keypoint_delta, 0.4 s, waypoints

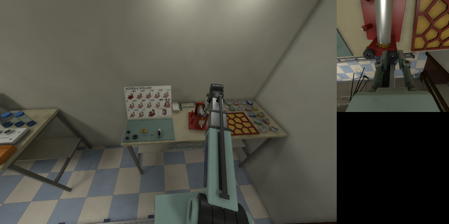R 302 619 613, 0 100 0, 100 0 1, 26. Base. Camera 791, 0 69 72, 100 0 0

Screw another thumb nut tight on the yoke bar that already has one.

R499499500488500501512500499 B500500500
